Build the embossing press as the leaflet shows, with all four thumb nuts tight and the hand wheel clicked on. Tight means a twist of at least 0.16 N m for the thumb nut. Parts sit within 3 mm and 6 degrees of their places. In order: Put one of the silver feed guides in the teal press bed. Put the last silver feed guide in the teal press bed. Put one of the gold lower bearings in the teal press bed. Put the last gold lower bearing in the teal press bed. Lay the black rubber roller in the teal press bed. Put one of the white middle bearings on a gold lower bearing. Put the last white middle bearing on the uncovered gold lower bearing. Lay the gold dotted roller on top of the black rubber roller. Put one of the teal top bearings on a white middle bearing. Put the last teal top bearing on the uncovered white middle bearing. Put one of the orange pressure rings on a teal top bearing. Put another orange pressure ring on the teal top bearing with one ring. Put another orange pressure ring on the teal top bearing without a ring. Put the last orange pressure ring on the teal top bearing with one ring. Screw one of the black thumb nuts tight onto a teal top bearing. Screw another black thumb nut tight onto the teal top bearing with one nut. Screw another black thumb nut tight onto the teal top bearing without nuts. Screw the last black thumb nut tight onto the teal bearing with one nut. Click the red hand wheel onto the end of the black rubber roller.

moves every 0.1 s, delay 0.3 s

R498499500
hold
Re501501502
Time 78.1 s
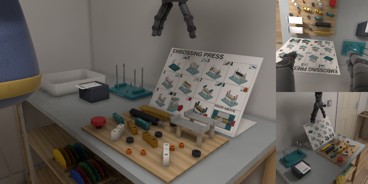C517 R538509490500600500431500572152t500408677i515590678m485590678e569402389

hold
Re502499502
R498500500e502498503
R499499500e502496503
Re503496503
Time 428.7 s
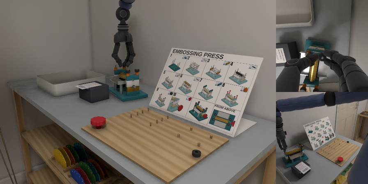C517 R482555575501600500582499557013t500480676i515513678m485517678e492451469

R499496499500453500500t500497500i500504500m500504500
R499499500500453500500i500505500m500505500
R500498500500452500500t500501500i500506500e500486507
R500499500500452500500t500501500m500501500
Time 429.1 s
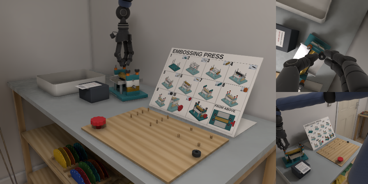C517 R482554574501600500537499593018t500477677i515516678m485519679e494446469

R499499500500452500500
R499498500500452500500m500500499e499484507
R499498501500452500500
R499498501500451500500
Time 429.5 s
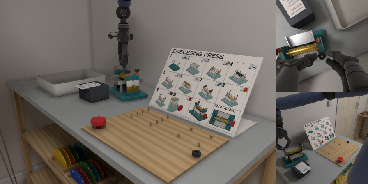C517 R483554574500600501455500590024t500476677i515522678m485523679e495439471

R498499501500450500500
R499498501500451500500e496481510
R499498501500450499500
R499497501500450499500
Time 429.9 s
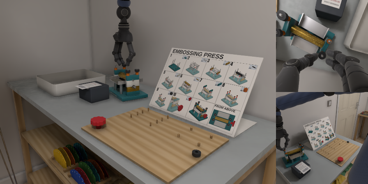C517 R483554575500600500410500543024t500476677i515522678m485523678e494432473

R498498500500450500500
R498499500500450500500
R498498501500448500500e492479513
R498498501500448500500
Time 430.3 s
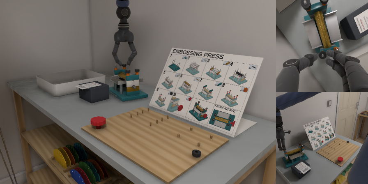C517 R483554575501600500405501468024t500476677i515522678m485523678e493422476

R499498501500448500500
R498499500500448500500
R498498500500448500500
R498498500500447500500e487477513
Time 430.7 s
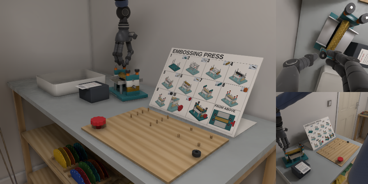C517 R483554575501600500457500410024t500476677i515522678m485523678e490412481

R497498500500446500500
R498498499500445500500
R498498499500445500500
R499498499500446500500
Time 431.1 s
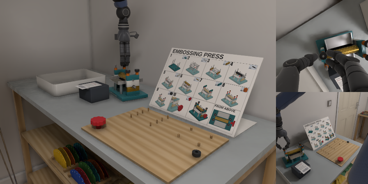C517 R482554575501600500537500407024t500476677i515522678m485523678e484402486

R498498499500448500500
R498499499500467500500
R499498500500489500500
hold
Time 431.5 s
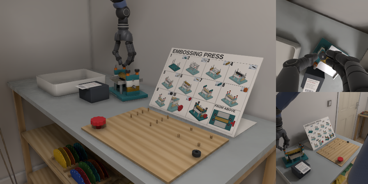C517 R482554575501600500594499466024t500476677i515522678m485523678e477392492

hold
R498502500t500504500i500497500m500497500
R498505500500501500500t500505500i500495500m500496500e504514500
R498504501500505500500t500505500m500496500e510519495
